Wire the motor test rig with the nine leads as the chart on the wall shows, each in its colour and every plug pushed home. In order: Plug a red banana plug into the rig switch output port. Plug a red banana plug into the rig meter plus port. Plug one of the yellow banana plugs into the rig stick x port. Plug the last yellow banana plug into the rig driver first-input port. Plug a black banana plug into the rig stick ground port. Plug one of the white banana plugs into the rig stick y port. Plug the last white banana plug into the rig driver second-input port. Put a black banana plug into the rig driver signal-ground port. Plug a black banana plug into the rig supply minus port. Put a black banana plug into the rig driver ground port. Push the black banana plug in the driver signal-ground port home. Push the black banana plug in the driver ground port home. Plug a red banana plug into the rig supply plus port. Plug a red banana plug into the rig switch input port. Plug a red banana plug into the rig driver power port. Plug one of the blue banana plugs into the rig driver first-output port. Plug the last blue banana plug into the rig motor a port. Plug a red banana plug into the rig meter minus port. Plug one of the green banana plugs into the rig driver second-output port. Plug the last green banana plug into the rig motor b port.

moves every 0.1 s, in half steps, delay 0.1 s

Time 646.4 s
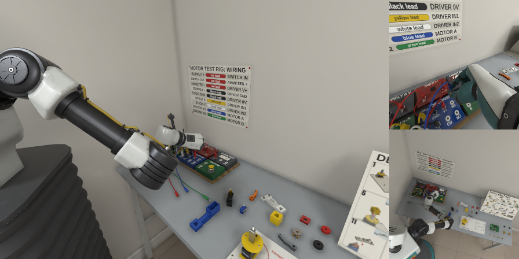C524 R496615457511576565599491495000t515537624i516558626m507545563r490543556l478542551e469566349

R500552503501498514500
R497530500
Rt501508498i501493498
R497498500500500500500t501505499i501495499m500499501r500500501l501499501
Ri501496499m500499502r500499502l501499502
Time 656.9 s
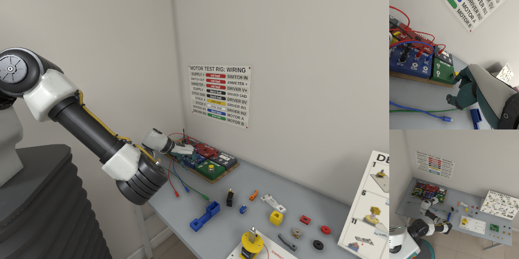C524 R486624428525597493592479534018t515524624i515570625m506543574r490540566l478539559e461573343

R481506467462490498500
R481508467460490500500
R478510464460488500500
R479512461463490500500
R480524463472494503500
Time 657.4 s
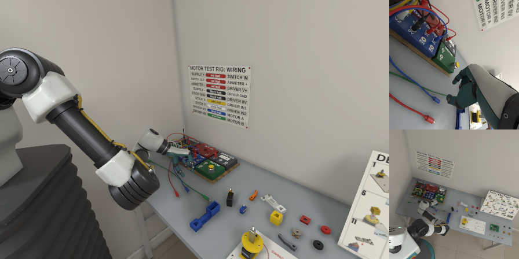C524 R482627417528588461587493549018t515524624i515570625m506543574r490540566l478539559e453578344

R485530469482498503500
R491524482
R495510494
hold
hold
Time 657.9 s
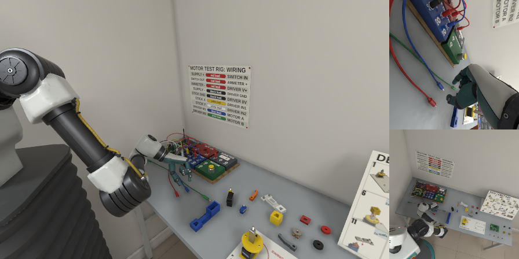C524 R479632412528584453586500551018t515524624i515570625m506543574r490540566l478539559e450580342

hold
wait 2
R501516504487500492500t500504500i500496500
R500536507474502485500
R498548511465502479500t500504500
R495542511466502480500t500504500i500496500
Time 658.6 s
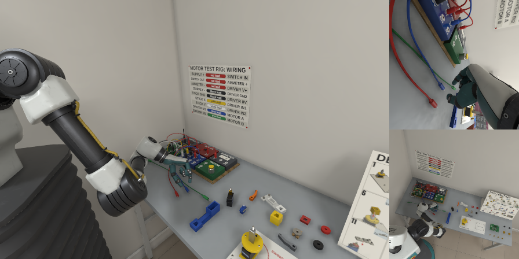C524 R480635412531578446587500550014t515526624i515567625m506543574r490540566l478539559e445584346

R496534508479500488500
R497524502491500494500t500503500i500496500
R500516497t500503500i500496500
R499512498t500503500i500496500
Rt500503500i500496500
